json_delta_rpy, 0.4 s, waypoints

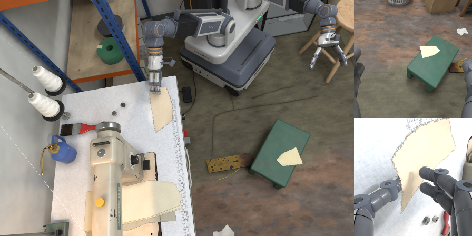R 137 -751 795, 36 -58 -73, 39 -62 68, 16, tips 0 -17 146, 12 16 147, -12 16 147. L 646 -115 603, 54 -65 -53, -76 -65 3, 126, tips 0 75 145, 12 -74 147, -12 -74 147. Camera 639 -1014 1697, -35 21 -91, 77 62 -15

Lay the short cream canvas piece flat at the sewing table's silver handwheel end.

{"right": {"position": {"x": -4.0, "y": 5.1, "z": -0.3}, "grip": 0.15, "thumb": {"thumb_x": 0.0, "thumb_y": -1.7, "thumb_z": 0.1}, "index": {"index_x": 0.0, "index_y": 1.6, "index_z": 0.1}, "middle": {"middle_x": 0.0, "middle_y": 1.9, "middle_z": 0.2}}, "left": {"position": {"x": 0.2, "y": 0.1, "z": -0.2}}}
